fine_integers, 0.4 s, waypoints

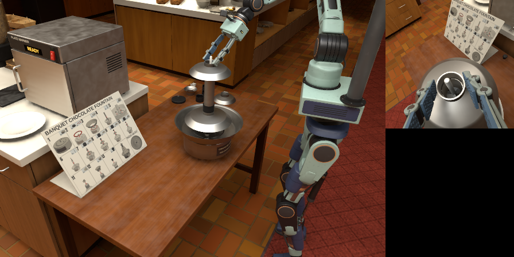R 480 98 456, 43 56 -71, 79 -61 0, 52. Base. Camera 151 1313 923, 27 -80 -54, -95 -33 1
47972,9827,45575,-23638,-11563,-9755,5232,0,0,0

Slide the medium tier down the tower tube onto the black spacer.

47813,9855,44841,-23632,-11564,-9767,3780,14,9,0
